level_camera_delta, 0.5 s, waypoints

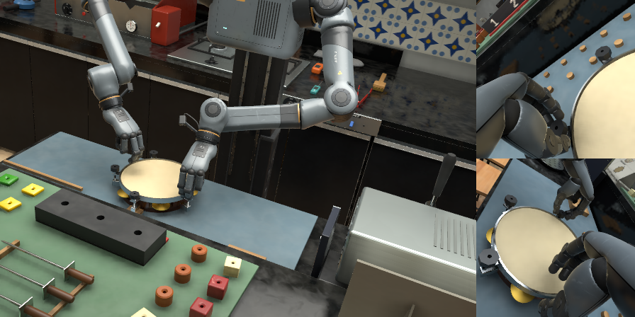R -218 717 1262, 2 100 2, 72 0 -70, 38, tips 17 20 124, 26 74 125, 6 74 124, -13 41 66. L -32 738 1137, 0 100 -4, 26 4 96, 22, tips 17 -28 124, 25 -65 125, 6 -66 125, -13 -40 66. Base. Camera 815, 7 48 88, 99 -14 0

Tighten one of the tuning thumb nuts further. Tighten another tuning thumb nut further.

R482501474500559502499t499500500i500500500m500500500r500500500 L500501499500536500481t501483495i499509498m500509497r500500497 B500500500
